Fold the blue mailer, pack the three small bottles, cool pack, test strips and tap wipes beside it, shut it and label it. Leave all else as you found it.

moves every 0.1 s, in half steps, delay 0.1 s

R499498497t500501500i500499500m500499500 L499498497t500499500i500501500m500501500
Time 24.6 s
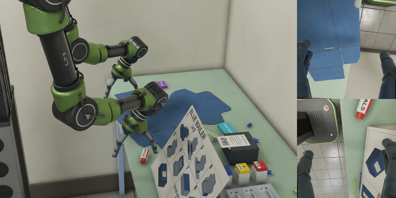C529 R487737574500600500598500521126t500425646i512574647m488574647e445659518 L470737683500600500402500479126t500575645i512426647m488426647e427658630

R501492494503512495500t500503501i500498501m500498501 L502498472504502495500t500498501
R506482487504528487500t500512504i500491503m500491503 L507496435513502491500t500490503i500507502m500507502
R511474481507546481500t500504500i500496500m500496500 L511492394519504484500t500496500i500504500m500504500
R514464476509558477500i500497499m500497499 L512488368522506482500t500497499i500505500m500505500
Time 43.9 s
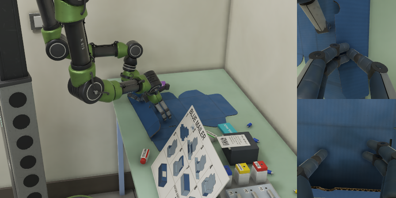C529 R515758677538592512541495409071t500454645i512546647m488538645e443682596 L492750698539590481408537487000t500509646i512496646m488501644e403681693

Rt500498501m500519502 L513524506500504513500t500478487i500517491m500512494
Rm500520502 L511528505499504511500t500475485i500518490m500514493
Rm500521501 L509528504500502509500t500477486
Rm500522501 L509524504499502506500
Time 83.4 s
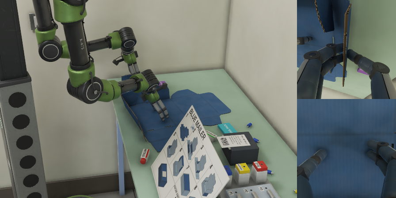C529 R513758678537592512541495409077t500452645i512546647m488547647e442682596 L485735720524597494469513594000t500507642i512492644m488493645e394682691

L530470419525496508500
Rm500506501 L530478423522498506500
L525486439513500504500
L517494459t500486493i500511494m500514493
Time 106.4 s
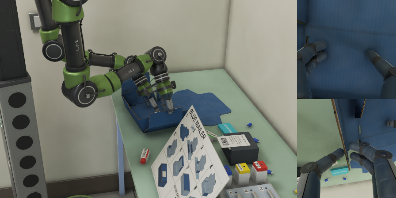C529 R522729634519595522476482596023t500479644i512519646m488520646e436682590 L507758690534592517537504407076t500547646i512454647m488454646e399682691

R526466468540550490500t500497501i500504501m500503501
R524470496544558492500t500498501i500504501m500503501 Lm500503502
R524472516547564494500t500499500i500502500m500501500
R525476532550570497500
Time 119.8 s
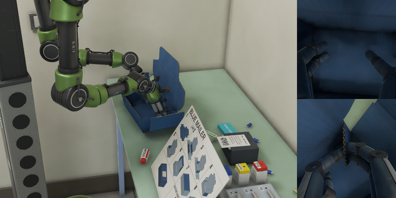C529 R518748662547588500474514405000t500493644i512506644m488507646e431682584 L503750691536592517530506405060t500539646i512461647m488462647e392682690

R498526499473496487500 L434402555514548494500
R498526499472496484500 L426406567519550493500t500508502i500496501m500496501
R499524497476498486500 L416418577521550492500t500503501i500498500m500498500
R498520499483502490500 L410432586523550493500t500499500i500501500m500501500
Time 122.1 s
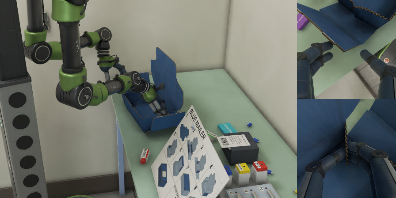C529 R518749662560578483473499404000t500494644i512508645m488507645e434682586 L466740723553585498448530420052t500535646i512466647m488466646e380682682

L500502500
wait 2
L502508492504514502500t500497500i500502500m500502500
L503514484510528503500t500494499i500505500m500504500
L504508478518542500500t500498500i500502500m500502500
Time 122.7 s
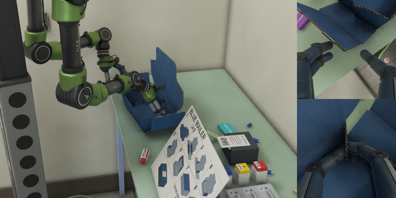C529 R518749662560578483473499404000t500494644i512508645m488507645e434682586 L466741723552585497446530422050t500534646i512467647m488467646e381682683

L506496474525550494500t500501500i500499500m500499500
L505484476527556491500i500498500m500499500
L507480477529558490500t500504500i500496500m500496500
L507480477528558489500m500497500
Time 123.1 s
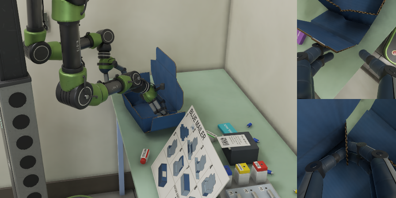C529 R518749662560578483473499404000t500494644i512508645m488507645e434682586 L466740719553584493428541444049t500533645i512467647m488468646e379681683

L508484475527558491500t500504500i500496500m500496500
L508486475525558490500t500503500m500497500
L508490473527560491500t500504500i500496500m500496500
L512492466528568489500t500507500i500491500m500492500
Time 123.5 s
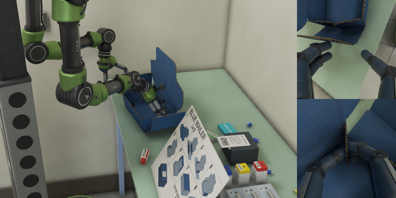C529 R518749662560578483473499404000t500494644i512508645m488507645e434682586 L468738715555582488418552477057t500537645i512463647m488464646e376681683

L519496456531574491500t500504500i500494500m500496500
L524504450531578491500t500510500i500486499m500489500
L529512449529578490500t500504500i500492499m500496500
L533518463527574484500t500505500i500491499m500495500
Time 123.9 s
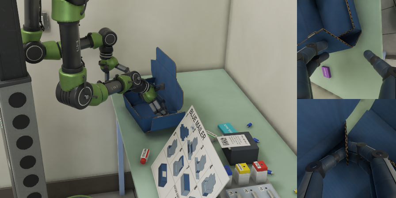C529 R518749662560578483473499404000t500494644i512508645m488507645e434682586 L470737709554582481419557514070t500543645i512455647m488458647e375681684

L537520478523566475500t500495500i500503500m500505500
L539518488518556471500t500495500i500506501
L541514489514548471500t500491500i500502501m500509500
L541516484516540481500t500495500m500505500
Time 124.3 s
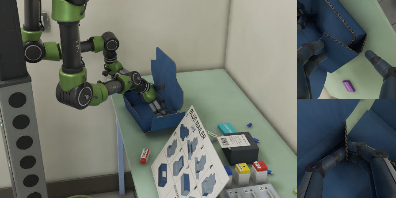C529 R518749662560578483473499404000t500494644i512508645m488507645e434682586 L476740704554578470441561553070t500543645i512453646m488458647e375681685

L540518481520532492500t500495500m500508500
L535522483530524508500t500501500m500505500
L528526489539518521500t500501500m500508500
L523526493548510530500t500495499i500504500m500503499
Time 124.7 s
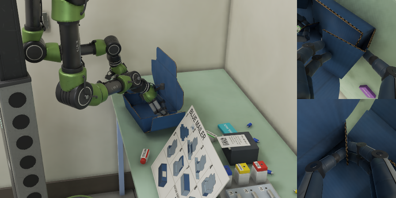C529 R518749662560578483473499404000t500494644i512508645m488507645e434682586 L482743701551580470454556569065t500540645i512451647m488465647e379682688

L521524499552506534500t500482497i500513500m500511498
L520524501552502534500t500486498i500510500m500507499
L518524504549500532500t500496500i500503500m500504500
L514516502539500525500t500498500i500501500m500506500
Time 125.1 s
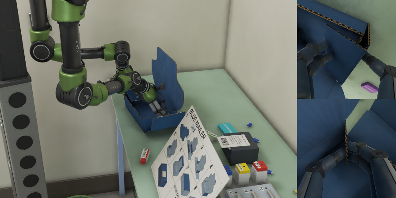C529 R518749662560578483473499404000t500494644i512508645m488507645e434682586 L484747702535593492450526583048t500529644i512461647m488468646e390682690

L510510503528502520500t500497500i500502500m500507500
L508520506518504518500t500497500
L511530510511508514500
L512534512507510512500
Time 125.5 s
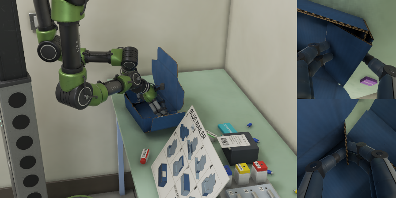C529 R518749662560578483473500404000t500494644i512508645m488507645e434682586 L486748702525597506450508586048t500530645i512461647m488467645e396682690

L511534514505514507500
L516540519506518505500
L518544522508520502500
L516544521509516500500
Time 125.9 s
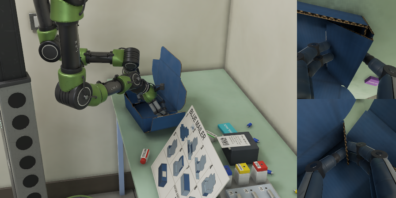C529 R518749662560578483473500404000t500494644i512507646m488508645e434682586 L487749702525597504459507591048t500529645i512461645m488468644e396682690

L509540518509510500500
L499530515509504500500
L496524513508500497500
Lt500499500i500503500
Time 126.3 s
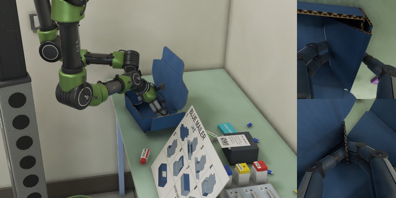C529 R518749662560578483473499404000t500494644i512508646m488507645e434682586 L489753704526596504466505594046t500527644i512461647m488468646e396682690

L497504505504498495500t500499500i500502500
R500500500500500500500 L500498500499500502500t500497500i500503500m500508499
Lm500509499
Li500503500
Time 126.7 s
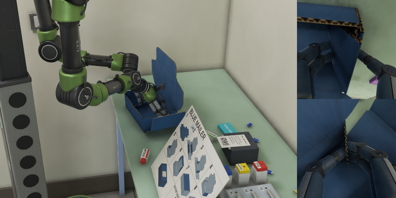C529 R518749662559579483473499404000t500494644i512508646m488508645e434682586 L489754705528596506466504594041t500525644i512464647m488470647e396682690

Lt500497500i500503500m500508499
Li500503499m500507499
L496500498t500497499m500507499
Lt500496499i500503499m500508499
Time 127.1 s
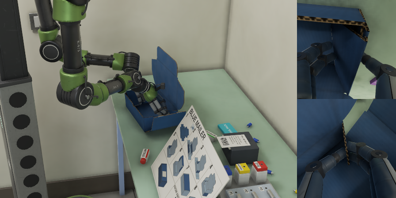C529 R518749663560578483473499404000t500494644i512507646m488508646e434682586 L489754705527596505466505594035t500523645i512467646m488475646e396682690

Lt500495499i500503500
Lt500494499i500503500m500508499
R496510494 L496502503502500496500t500493498i500504500m500508498
R494518488 L496506505503498490500t500492498i500504500m500509498
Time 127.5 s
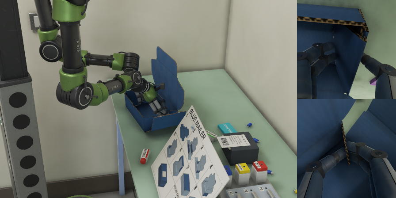C529 R518749663560578483473499404000t500494644i512507646m488508646e434682586 L489754705527596505466504594031t500522644i512470646m488477647e396682690

R493520488499500502500 L495508506503498488500t500491497i500504499m500511497
R493520488 L496508505503500488500i500505499m500512497
L496508503503500490500t500492498i500505499m500514496
L496510503503500490500t500492498i500506499m500515496
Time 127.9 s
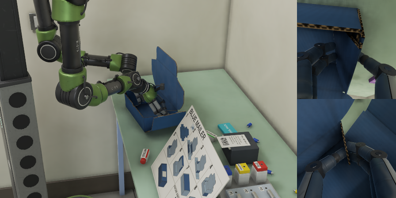C529 R518749662560578483474499404000t500494644i512506646m488509646e433682586 L489755706532594507466505594027t500518643i512473645m488477647e393682690

R495520493 L496510503502500492500t500491498i500506499
L496508503502500492500t500491497i500507499m500516495
L497506501t500490497i500507499m500517495
Lt500490497i500508499
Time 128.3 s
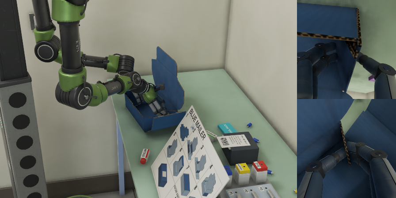C529 R518749662560578483474499404000t500494644i512506646m488509646e433682586 L489755706537593508466506594024t500517643i512474645m488478647e390682690

Lt500489497i500508498m500518494
Lt500488496i500509498m500519493
Lt500487496i500510498m500520493
hold
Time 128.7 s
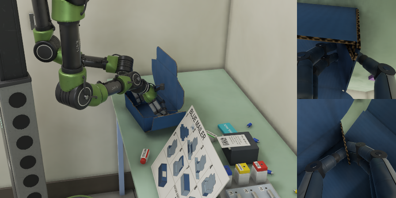C529 R518749662560578483474499404000t500494644i512507646m488509646e433682586 L488755706538592508466506594022t500516643i512475645m488479647e390682690

Lt500486494i500510497m500521492
hold
R495516493498498504500 Lt500484494i500511497m500521492
R498508495498486504500 Li500512497m500522491
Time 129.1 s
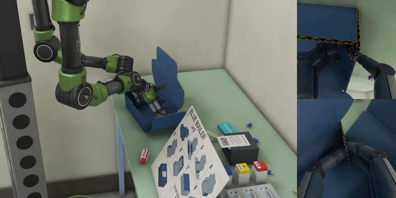C529 R518749662560578483474499404000t500494644i512507646m488509646e433682586 L488755706538592508466505594021t500516643i512476645m488480647e390682690

R498500495497472505500 L498504499
R499496488497464505500 Lt500483493i500513496m500523490
R497494483496458503500
R500492478495456502500 Lt500482493m500523490
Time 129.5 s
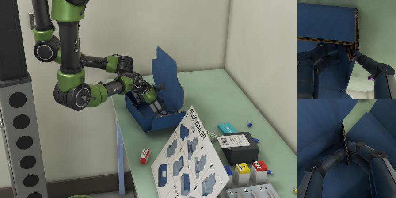C529 R518749661560580490487497401000t500494644i512507646m488508646e430682583 L488755706537592508466505594018t500515643i512478645m488481647e390682690

R500492476496456500500
R501494474496456498500 Lt500482492i500512496m500524490
R501496474499458497500t500516492i500486494m500487495
R502498483504462497500t500504498i500496499m500497499 Lt500483493i500514495m500526489
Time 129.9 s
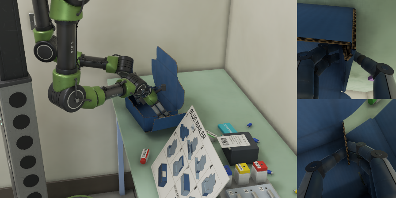C529 R518748657560580502511494401000t500494644i512507646m488508646e426681580 L488756706537592508466505594015t500512642i512479645m488482646e390682690

R501498489507468499500t500499500i500501500m500501500
R500496496509478500500t500498500i500502500m500502500
R499496497508484502500t500501499i500499499m500500499
R498496499t500500499i500500499m500501499
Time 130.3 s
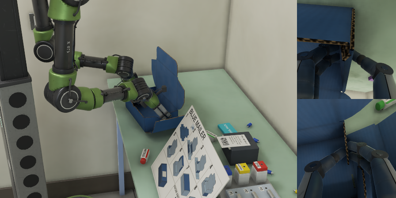C529 R519748655559579515528497404002t500491644i512510647m488510646e423681581 L488756706537592508466505594013t500512642i512480645m488483646e390682690

R495490497504494502500t500492500i500508500m500507500
R488478497t500484501i500514500m500512501
R478462494501498498500m500510501
R469444490499496493500t500492501i500507500
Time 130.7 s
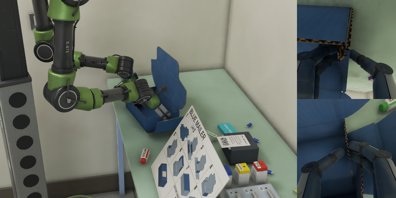C529 R518746655558579519531500405020t500481645i512519646m488518646e422681580 L488756706537592508466505594012t500511642i512480645m488483647e390682690

R464428487496492489500i500502500 Lm500525488
R468424489491486482500 L498500499499500497500
R475430492484480477500i500499500 L498502499
R482442500477472469500 L500506500500500496500
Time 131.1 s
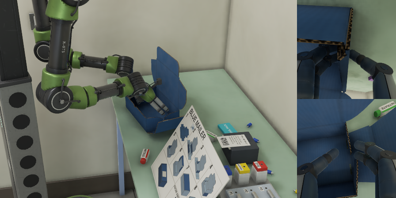C529 R513737654561577519535496406028t500477645i512523646m488522647e417679576 L488756706538592508466505594012t500511642i512480645m488483647e390682690

R488456506471464464500t500504500i500495500m500495500 L499508502501498494500
R492470512466456459500 L500508500
R498484514462450455500t500504500i500495500m500495500 L500508500t500486494i500513495m500526487
R501498516456442452500t500504500i500495500m500494500
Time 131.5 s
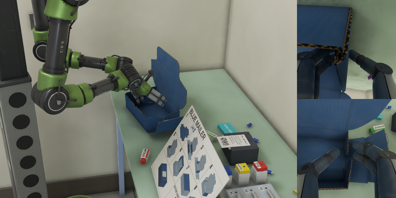C529 R511728654572565522550472418021t500480645i512519647m488518647e415678572 L488756706540591509466506594011t500510641i512481644m488483646e389682690

R507510519454438449500t500504500i500495500m500495500
R510522520453432446500t500504500i500495500m500494500
R511530523451426445500t500504500i500495500m500494500
R510534529448420442500t500504500i500495500m500494500 Lt500487496i500512496
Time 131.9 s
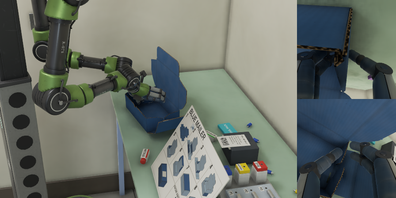C529 R513729658580550534560438450011t500484645i512513647m488512647e417679572 L489756706540591509466506594010t500510641i512481644m488484646e389682690

R506536538446414441500t500504500i500495500m500494500
R496532554448408442500t500504500i500495500m500495499
R488528572450402443500t500504500i500495500
R477520589453398444500t500504500i500496500m500498500
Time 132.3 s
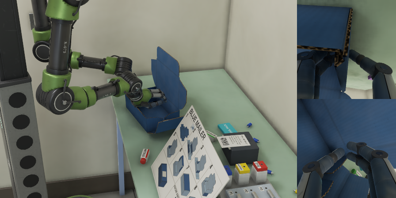C529 R514734665572538558548412499000t500489645i512507647m488505647e421680576 L488756706540591509466506594010t500511642i512482644m488484646e389682690

R472516604459396447500t500504500
R466510612462394451500t500501500m500499500
R467506606470404457500t500508496i500493497m500493497
R475502575478432472500t500517491i500486493m500486493
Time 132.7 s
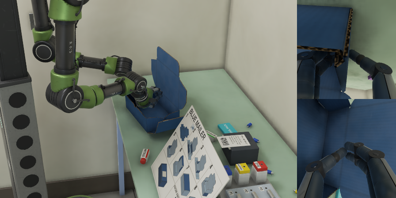C529 R509736682541537583509408537000t500493645i512504647m488504647e430682583 L489756706540591509466506594010t500511642i512482644m488485646e389682690

Rt500524485i500480489m500480489
hold
hold
Rt500518488 Lt500485494i500511496m500526486
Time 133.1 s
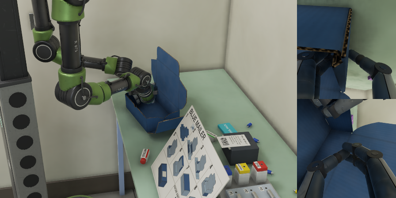C529 R506737690526540588491410544000t500498642i512500645m488500645e433682586 L489757706540591509466506594007t500509642i512484644m488486646e389682690

R498500499500498500500
R493496528497478492500t500518489
R485492568493446483500
R478486601491422478500
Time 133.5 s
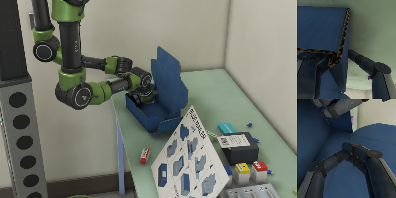C529 R506736692521541589487411544000t500499642i512500645m488500645e435682589 L489757706540591509466506594005t500509642i512485644m488487645e389682690

R472482613492412476500
R466482608495416482500
R460486594502424487500 Lt500488496i500509497m500524488
R466500566507442495500 L500502496t500495498i500504499m500511495
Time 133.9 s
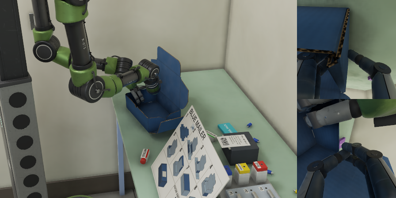C529 R500734710484544588458416534000t500499642i512500645m488500645e447681603 L489757706540591509466506594005t500508642i512485644m488487645e389682690

R477518538512460497500 L503502490t500501500i500499500m500499500
R489528515511478501500 Lt500502500i500498500m500498500
R496532503508492502500 Lt500502500i500497500m500497500
R499528497498500504500 Lt500502500i500497500m500497500
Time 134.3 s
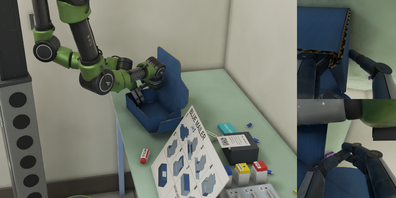C529 R496737716465540585451415519000t500499642i512500645m488500645e452679608 L489757705540591509466506594011t500512643i512482644m488485646e389682690

R500528496488504503500 Lt500510501i500492501m500491500
R499534493479504501500i500484491m500485491 Lt500513502i500489502m500490500
R499538488476504500500t500510494i500487493m500487493 Lt500513502i500489502
R500542487479504499500t500507496i500489494m500489494 Lt500506502i500491502m500497501
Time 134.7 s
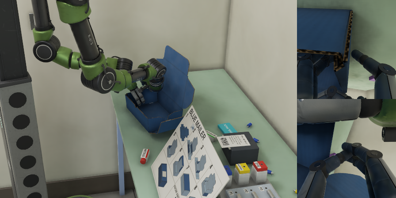C529 R497739716467544583451416525000t500505639i512500645m488500645e453679610 L489757705540591509466506594031t500523644i512473646m488476646e390682690

R499542484481502498500t500503498i500490495m500490495 Li500496501
R500544482487502500500t500499500i500492496m500492496 Li500502500m500501500
R499544479488502501500t500497501i500493497m500493497 Li500506500
R499544479 Li500507500
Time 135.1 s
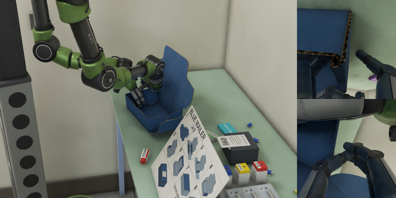C529 R498741716470553579449421533000t500508639i512503646m488504646e454678612 L489757705541591509466506594038t500526646i512469647m488474647e390682690

R498544481493502505500 Lt500498500i500502500m500502500
R497542483495504506500t500494502m500491497 L504502502t500494500i500508500m500510500
R495540487494506508500 L503504504i500506500m500505500
R494538486496506509500 L501504507500500500500t500494500i500506500m500505500
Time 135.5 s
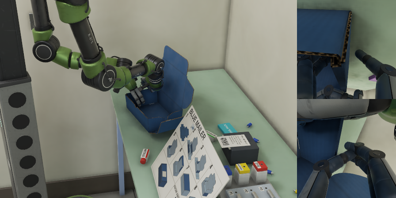C529 R498741715472556578449423537000t500510638i512505646m488505646e454678612 L489757705541591509466506594029t500523646i512475647m488478647e390682690

R493538488495508511500t500493503 L500504509t500494500i500501500m500499500
L499506511t500494500i500501499
R492536489496506509500i500491497 L499506511t500494500
R491526491499502506500 L499506511t500494499
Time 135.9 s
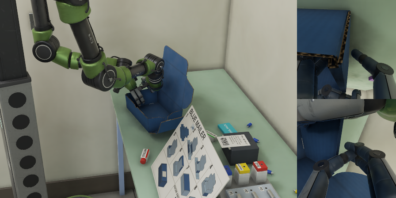C529 R499742715473557578452422541000t500510638i512505646m488505646e454678612 L488757706541591508466507594023t500516646i512474647m488477647e389682690

R489512495500498504500t500492504 Lt500494500i500502500
R487500498503496504500t500492504i500492497m500492497 L498504508t500495500i500502500
R487488500505494503500 L499500506t500495500i500502499m500502499
R488484503508494502500 Lt500498499i500503499m500503499
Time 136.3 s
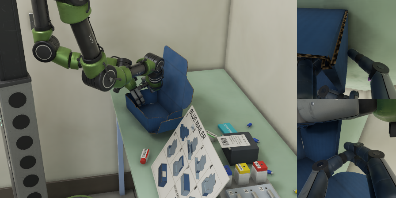C529 R498741715472557577452422541000t500507639i512503646m488503646e453678612 L489758707541591508466507594019t500509646i512472647m488475647e389683690

R489482504509496500500t500498501i500493497m500493497 L497496501t500490495i500511497m500511497
R492486503509498500500t500500499i500493497m500493497 Lt500481489i500518495m500518494
R496490500t500500499 L497496496t500477485i500520493m500521492
Rt500502499i500492496m500492496 Lt500482489i500515495m500517494
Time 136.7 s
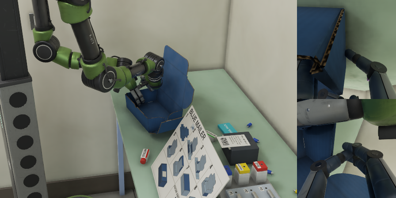C529 R497739716470554579451420536000t500504640i512500645m488500645e452679611 L488757707541591509466506594004t500502642i512480645m488482645e388682690

R501498498502500501500t500508496i500488494m500488494 Lt500481489i500516495m500518494
hold
Rt500505497i500491495m500491495 Lt500482489i500515495
Rt500501500i500495497m500495497 Lt500487493i500510497m500513496
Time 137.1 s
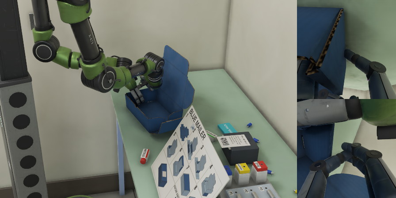C529 R497738716470553579452420535000t500504640i512499645m488499645e452679611 L488757707540591508466507594003t500502642i512481645m488482646e389682690

Rm500494497 Lt500488494i500509497m500512496
Rt500504498i500492495m500492495
Ri500492496m500492496
R496498498t500505497i500492495m500492495 L496498498
R495498497t500506497i500491495m500491495
Rt500507497i500490495m500490495
Rt500508496i500489494m500489494
Rt500505497i500491495m500491495
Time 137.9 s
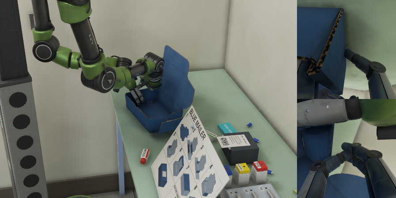C529 R497738715470553579452420535000t500504640i512500645m488500645e452679610 L488757707541591509466506594004t500503643i512481645m488482646e388682690

Rt500501500i500494497m500494497
Rt500502499
Rt500504498i500492496m500492496
Rt500503499i500493496m500493496
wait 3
Rt500502499m500494496
Ri500494496
Rt500503498i500493496m500493496
Rt500507496i500490494m500489494 Lt500489494m500513495
Rt500510494i500487493m500487493
hold
hold
Rt500508496i500489494m500489494
hold
hold
Rt500506497i500491495m500491495
Rt500505497
hold
Rt500506497
Rt500508496i500489494m500489494
hold
Rt500507497i500490495m500490495
Rt500505497i500492495m500491495
Rt500503499i500493497m500493497
Rt500501499i500494497m500494497
Rt500503498i500493496m500493496 Lt500490495i500510497
Rt500502500i500494497m500494497
Rt500507496i500490494m500490494
Rt500507497 Lt500489495i500511497m500514495
Rt500503499i500493497m500493497
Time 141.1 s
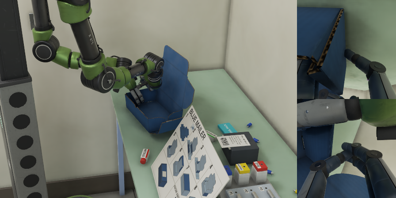C529 R497738715470553579452420535000t500504640i512499645m488499645e452679610 L488757707541591509466506594004t500503643i512481645m488483646e388682690

Rt500505498i500492496m500492496
Rt500502499i500494497m500494497
Rt500498501i500497498m500497498
hold
Rt500502500i500494497m500494497
Rt500506497i500491495m500491495
Rt500504498i500492496
Rt500501500i500495497m500495497
Rt500501500i500494497m500494497
Rt500502499
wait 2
Rt500503499i500493496m500493496
Rt500504498i500492496m500492496
hold
Rt500503498i500493496m500493496
Rt500503499
Rt500504498i500492496m500492496
Rt500506497i500491495m500490495
Rt500505498i500492496m500492496
Rt500504498
Rt500503498i500493496m500493496
Rt500501500i500494497m500494497
Rt500504498i500493496m500493496
Rt500506497i500491495m500491495
Rt500505498i500492496m500492496 Li500511496m500514494
hold
Rt500503498i500493496m500493496
Rt500501500i500495497m500495497
hold
Rt500505497i500492495m500492495
Rt500504498i500492496m500492496
Rt500505498
Rt500507496i500490494m500490494
Rt500504498i500492496m500492496
Rt500502499i500493497m500493497
Rt500504498i500492496m500492496
Rt500503498i500493496m500493496
Rt500502500i500494497m500494497
Rt500503498i500493496m500493496
Rt500504498
Rt500502499i500494497m500494497
Rt500506497i500491495m500491495
hold
Rt500505497i500492495m500492495
Rt500505498i500492496
Rt500506497i500491495m500491495
Rt500507496i500490494m500490494
Rt500505497i500492495m500492495
Rt500506497i500491495m500491495
Rt500508495i500489494m500489494
Rt500509495
R500502496499498502500 L500498496500498500500
R503512490495492502500 L503500488498494499500
